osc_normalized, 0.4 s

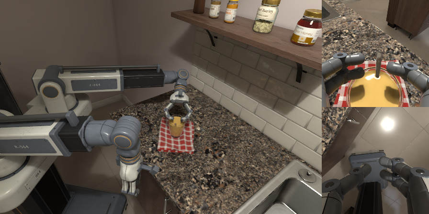R 510 -153 144, 3 1 -100, -7 -100 -1, 11, tips 0 -15 145, 12 14 147, -12 14 146. L 605 211 128, 5 -88 -47, -100 -5 0, 29, tips 0 24 130, 12 -22 131, -12 -23 131. Camera 646 -485 744, -14 78 -61, 98 19 2

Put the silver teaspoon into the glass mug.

[0.000, 0.000, 0.000, 0.000, 0.000, 0.000, 0.81, 0.000, 0.000, 0.000, 0.000, 0.000, 0.000, 0.000, 0.000, 0.000, -0.011, 0.145, 0.270, 0.006, -0.005, 0.008, 0.21, 0.000, 0.025, 0.003, 0.000, -0.025, 0.003, 0.000, -0.025, 0.003]
